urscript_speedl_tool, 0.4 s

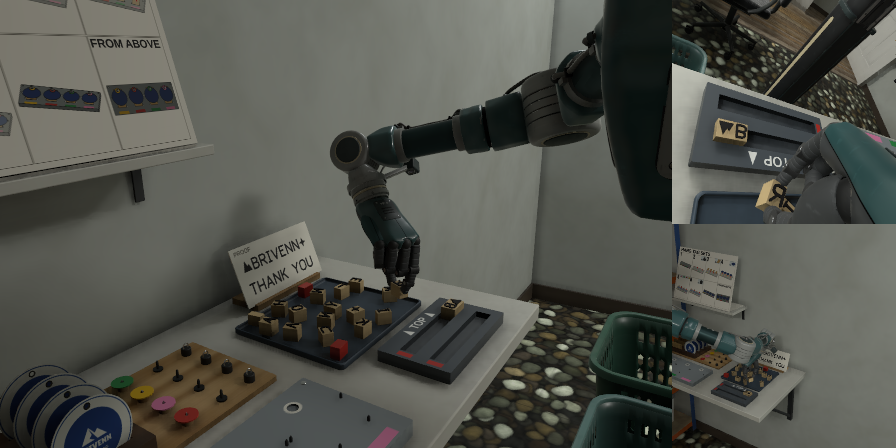R 92 346 819, 0 100 0, 48 0 -88, 10, tips 15 30 124, 16 64 125, 7 45 63, -10 43 56, -22 42 51. Base. Camera 412, -1 29 96, 100 3 0

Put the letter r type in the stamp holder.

speedl(in_tool([0.010, 0.015, 0.000, 0.00, 0.01, 0.66]), a=5)
rq_move(255)
set_thumb([0.000, 0.000, 0.000])
set_index([0.000, 0.000, 0.000])
set_middle([0.000, 0.000, 0.000])
set_ring([0.000, 0.000, 0.000])
set_little([0.000, 0.000, 0.000])
set_base([0.000, 0.000, 0.000])
